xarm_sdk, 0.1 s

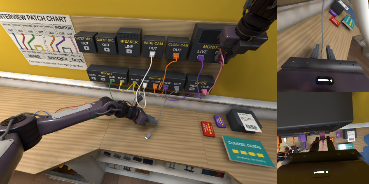R 545 -346 431, 41 -9 -91, -21 -98 0, 25. L 505 -107 76, 4 -83 -56, -89 -28 35, 24. Base. Head -2 44. Camera 139 -6 658, 72 -3 -70, -4 -100 0
right.set_servo_cartesian([545.4, -346.0, 431.0, 179.7, -24.8, -12.3])
right.set_gripper_position(192)
left.set_servo_cartesian([505.1, -107.3, 76.4, 148.0, -48.4, -47.4])
left.set_gripper_position(183)
base.move(0.0, 0.0, 0.0)
head.move(-2.4, 44.0)

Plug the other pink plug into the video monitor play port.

right.set_servo_cartesian([542.6, -344.4, 437.0, 179.8, -24.9, -12.3])
right.set_gripper_position(191)
left.set_servo_cartesian([504.6, -107.2, 76.7, 148.0, -48.4, -47.4])
